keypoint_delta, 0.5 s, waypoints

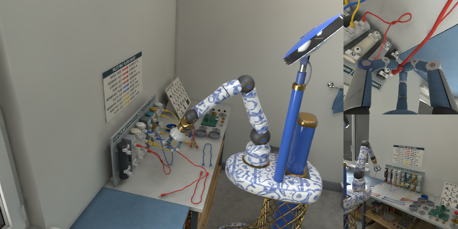R -2 873 1415, -49 86 14, -6 13 -99, 8, tips 0 -14 132, 7 9 130, -5 9 131. Base. Camera 1158, 1 43 90, 100 -2 0

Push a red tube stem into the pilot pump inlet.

R430605556499496511492495493t500524481i475482472m522482471 B500500500
